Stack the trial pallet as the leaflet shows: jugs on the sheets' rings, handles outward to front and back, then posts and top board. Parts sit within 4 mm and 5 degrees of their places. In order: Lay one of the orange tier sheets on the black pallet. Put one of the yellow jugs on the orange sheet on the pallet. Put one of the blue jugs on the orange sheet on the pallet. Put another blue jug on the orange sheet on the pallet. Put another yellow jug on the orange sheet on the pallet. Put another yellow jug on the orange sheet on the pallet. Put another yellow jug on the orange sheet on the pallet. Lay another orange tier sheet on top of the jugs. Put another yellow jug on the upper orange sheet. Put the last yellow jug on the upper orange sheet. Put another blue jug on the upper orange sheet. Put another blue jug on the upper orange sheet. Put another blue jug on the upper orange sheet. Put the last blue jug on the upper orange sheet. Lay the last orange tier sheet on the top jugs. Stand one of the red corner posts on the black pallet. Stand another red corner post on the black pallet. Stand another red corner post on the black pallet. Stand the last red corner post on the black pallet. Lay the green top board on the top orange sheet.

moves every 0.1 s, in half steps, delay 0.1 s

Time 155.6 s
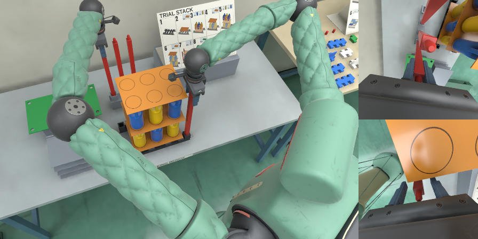C558 R521731418500600500464500593059e627667483 L425723467500600500536500407020e437655340

R472390524e489458491 L502470496
R453400543e477468491 L500452494
R436422564e466482494 L501440490
R423446577e454494497 L506440470
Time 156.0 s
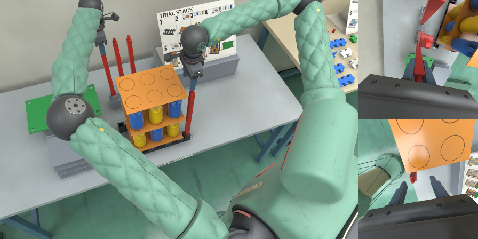C558 R515710424500600500464500593059e627658481 L425718466500600500536500407020e438652339

R415464584e444500498 L512448433
R412478586e438506498 L515462399
R412488586e432510497 L520482372
R412494588e428514497 L525498362
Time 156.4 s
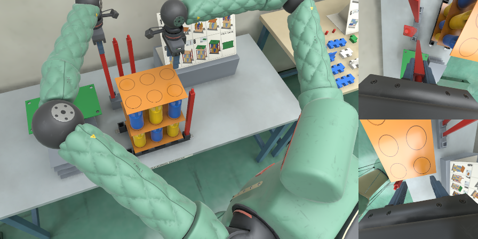C558 R498702442500600499464501593059e617656480 L428708455500600500536500407020e433644326

R412500590e424518495 L527510360
R410502592e417516492 L529518362
R412506592e413518488 L531526364
R413510584e407518484 L535528369
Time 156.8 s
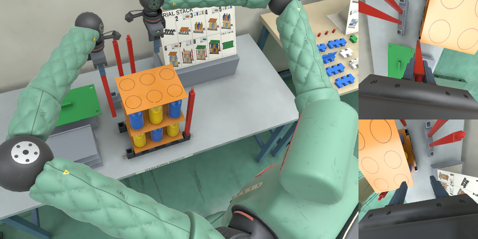C558 R479701461500600499464501593059e604657479 L433710426500600501536501407020e424640299

R415516572e402522480 L543534371
R415528554e402528478 L554538380
R427548525e410534480 L564544404
R448562505 L562542436
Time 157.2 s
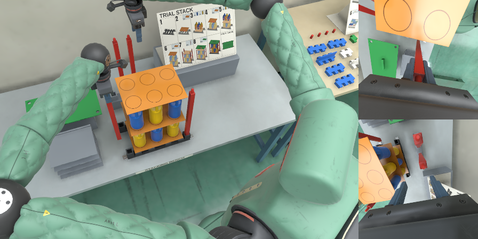C558 R458706477501600499464501593059e584661475 L443719397500600501536501407020e419641273

R476570500 L546536471
R496568500 L531524490
R504552502 L516510499
R504534500
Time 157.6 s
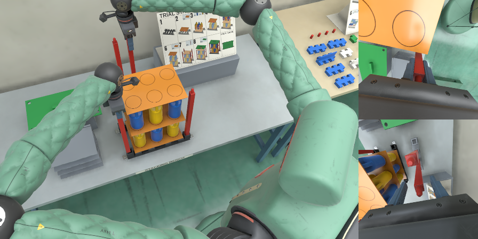C558 R453718477500600500464500593059e581666475 L451726391500600500536500407020e418642272

hold
R502500496
hold
hold
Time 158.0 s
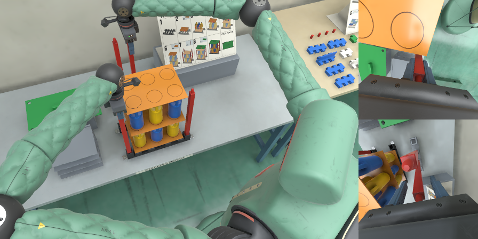C558 R453723477500600500464500593059e581668475 L451726391500600500536500407020e418643272

hold
hold
R504498502 L504496504
R506498504 L508496503
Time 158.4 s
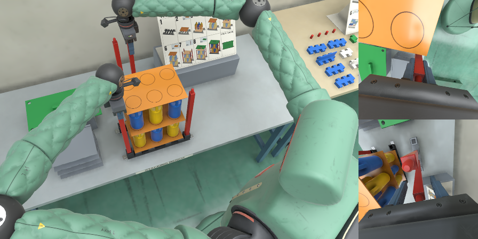C558 R453723477500600500464500593059e581669475 L451726391500600500536500407020e418643272

L508496503
hold
hold
R502496498
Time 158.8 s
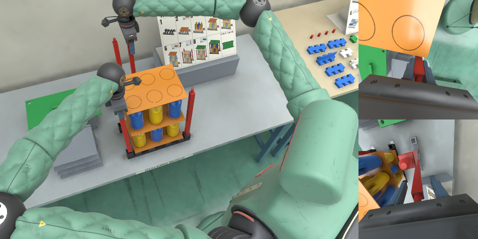C558 R453723478500600500464500593059e581669475 L452726392500600500536500407020e418642273

hold
L502500500
L502504500
L502508500
L502508500
L502508500
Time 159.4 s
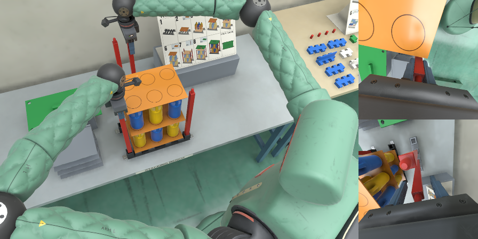C558 R453723478500600500464500593059e581669475 L452727392500600500536500407020e418643273

L504508498
L504508498
L502508500
L502508500
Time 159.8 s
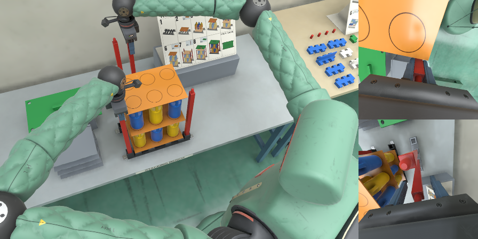C558 R453723478500600500464500593059e581669475 L452730392500600500536500407020e417644274

L504508500
L504508500
L504510500
L502510498
